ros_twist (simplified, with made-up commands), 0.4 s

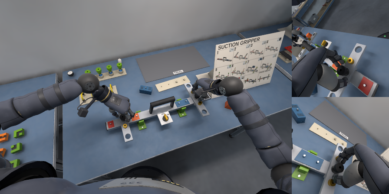R 536 -214 107, -1 -1 -100, 95 31 -1, 37, tips 15 21 125, 24 72 125, 6 73 125, -10 40 64, -21 38 56. L 376 143 108, 0 2 -100, 13 99 2, 36, tips 14 -21 124, 24 -73 125, 6 -73 125, -10 -40 62, -22 -39 57. Base. Head 6 57. Camera 119 7 689, 54 6 -84, 10 -99 0

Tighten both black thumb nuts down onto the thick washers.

right_twist: {linear: {x: -0.001, y: 0.001, z: 0.000}, angular: {x: 0.00, y: -0.01, z: 1.95}}
right_gripper: {position: 0.037}
right_thumb: {thumb_x: 0.000, thumb_y: 0.000, thumb_z: 0.000}
right_index: {index_x: 0.000, index_y: 0.000, index_z: 0.000}
right_middle: {middle_x: 0.000, middle_y: 0.000, middle_z: 0.000}
right_ring: {ring_x: 0.000, ring_y: 0.000, ring_z: 0.002}
right_little: {little_x: -0.001, little_y: 0.000, little_z: 0.005}
left_twist: {linear: {x: 0.001, y: -0.003, z: 0.001}, angular: {x: 0.00, y: 0.00, z: 1.95}}
left_gripper: {position: 0.036}
left_thumb: {thumb_x: 0.000, thumb_y: 0.000, thumb_z: 0.000}
left_index: {index_x: 0.000, index_y: 0.000, index_z: 0.000}
left_middle: {middle_x: 0.000, middle_y: 0.000, middle_z: 0.000}
left_ring: {ring_x: 0.000, ring_y: 0.000, ring_z: 0.006}
left_little: {little_x: 0.000, little_y: 0.000, little_z: 0.002}
cmd_vel: {linear: {x: 0.000, y: 0.000}, angular: {z: 0.000}}
head: {pan: 0.00, tilt: 0.00}
